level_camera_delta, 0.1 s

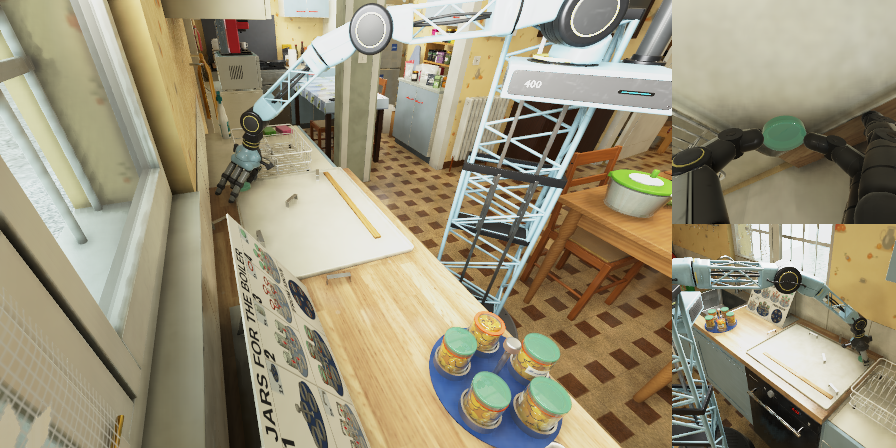R -358 563 1067, -32 94 8, -39 -5 -92, 49, tips 0 -37 161, 30 107 170, 0 35 162, -30 107 170. Camera 589, 1 57 82, 100 -2 0

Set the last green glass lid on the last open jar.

R500484500500500500485t500505498i500494504m500492497r500494502
